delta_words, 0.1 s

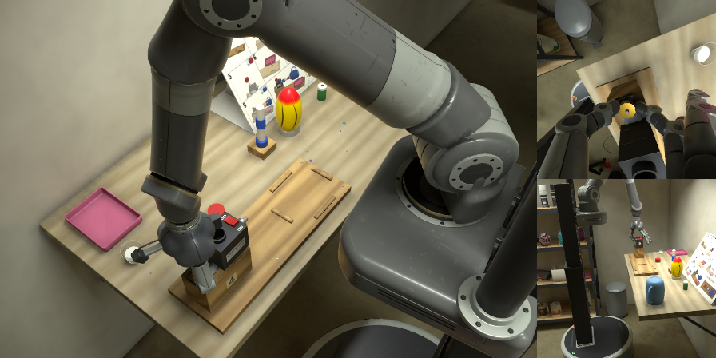R -169 925 538, -1 100 0, -47 -1 89, 23, tips 0 -23 175, 30 107 171, 0 23 178, -30 100 174. Base. Camera 1056, -2 77 64, 100 3 0

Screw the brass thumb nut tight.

R right 4 up 3 away 2 cw 1 tipright 1 open 3t500497500i500501499m500502500r500502499 B500500500
